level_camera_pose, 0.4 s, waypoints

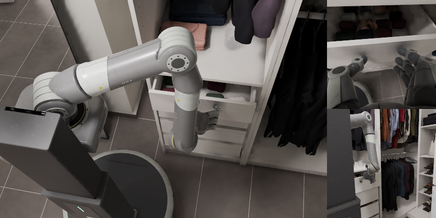R 45 1356 705, 27 64 72, 94 0 -35, 77, tips 0 -52 176, 30 50 178, 0 49 178, -30 49 178. Camera 1465, -7 88 47, 100 8 0
R511839426527564572594500465077t500500500i500500500m500500500r500500500

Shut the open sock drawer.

R514839439526564572594500466078i500499501
